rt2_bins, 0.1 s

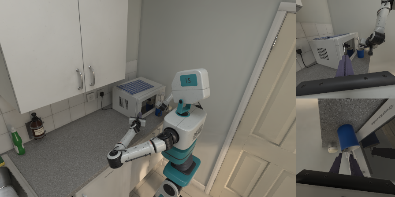R 454 -396 123, 45 -77 -46, 88 29 37, 30. L 444 -10 202, 49 -86 -14, -87 -50 0, 1. Camera -302 992 1031, 50 -73 -47, -79 -60 10

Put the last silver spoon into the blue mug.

0 123 137 136 128 128 128 194 128 128 128 128 128 128 255
